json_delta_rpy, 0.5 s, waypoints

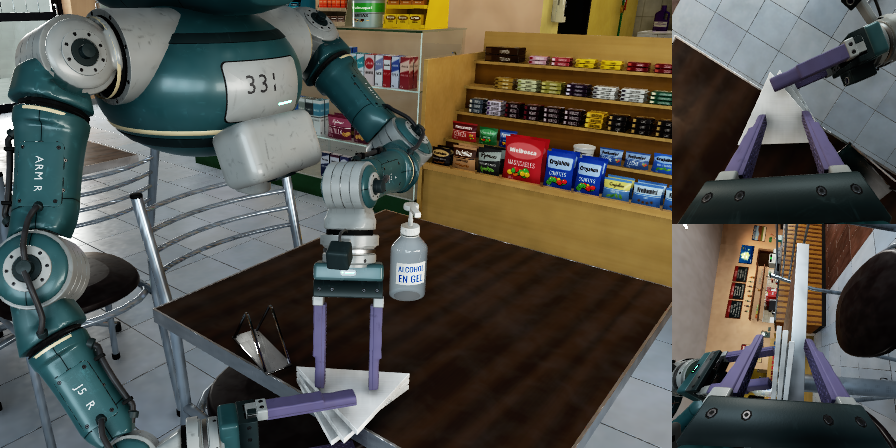R 362 -112 772, 57 82 0, 0 0 -100, 60. L 330 -69 798, 21 -27 -94, -80 -60 0, 52. Camera 703 -528 1221, -61 71 -36, 76 65 0

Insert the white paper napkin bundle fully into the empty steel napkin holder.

{"right": {"position": {"x": -0.9, "y": 0.5, "z": -0.2}, "grip": 0.25}, "left": {"position": {"x": -1.3, "y": 0.4, "z": -3.0}, "rotation": {"roll": 0.2, "pitch": 0.1, "yaw": 0.0}}}
